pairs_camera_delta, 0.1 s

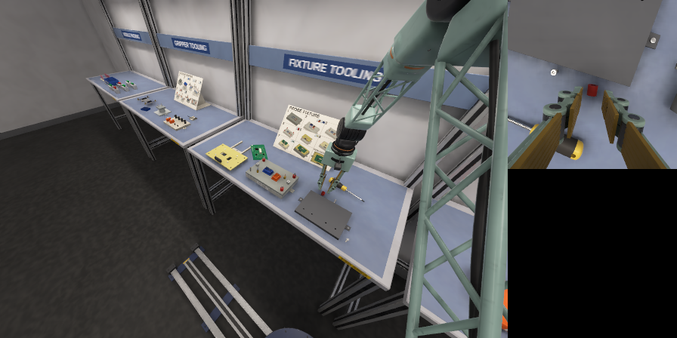R 378 94 890, 0 74 68, -85 -36 39, 34. Camera 1590, 0 -73 -68

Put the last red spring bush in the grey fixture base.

position x=+1 y=+17 z=+16 rotation rx=+0.4 ry=+0.1 rz=-0.1
